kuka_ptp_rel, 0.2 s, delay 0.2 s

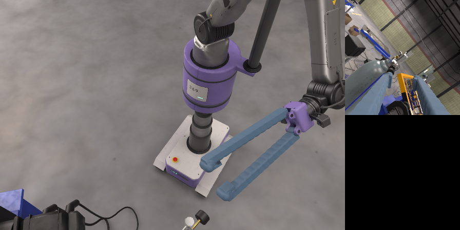R joints -60 28 117 -92 79 99, 706 358 1470, 92 -37 -14, -17 -69 70, 69. Torso joints 349. Camera 993 409 2133, -48 -32 -82, -54 84 -1

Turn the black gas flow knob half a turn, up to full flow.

PTP_REL {A1 0.79, A2 1.70, A3 2.03, A4 -5.35, A5 1.20, A6 4.34}
